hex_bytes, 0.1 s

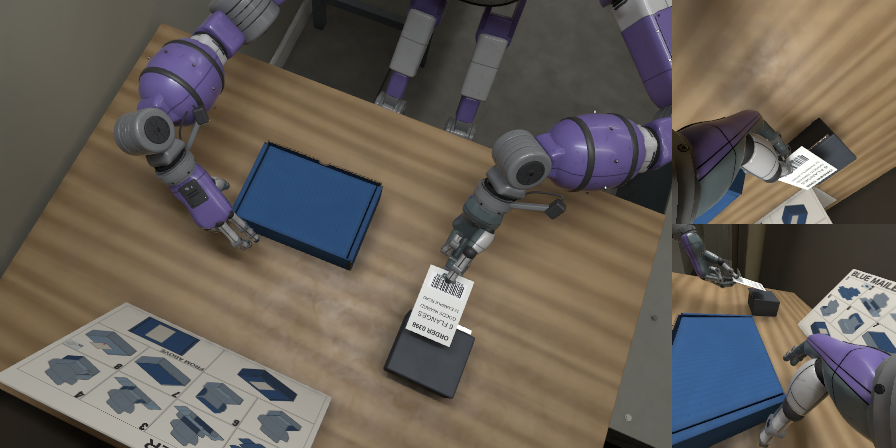R -185 902 298, 26 96 10, 44 -3 -90, 96, tips 15 -12 123, 24 105 125, 6 107 125, -10 40 66. L 184 869 174, -54 21 -81, -10 -98 -19, 0, tips 15 -40 124, 23 -51 125, 6 -52 124, -10 -43 55. Base. Camera 1792, -1 96 29, 100 1 0

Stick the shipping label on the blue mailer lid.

80E7EE7C983380B80401680080080080080080080080080080080080077E8107C280E7FD7E7FF1800800800800800800800800800800800800800800800
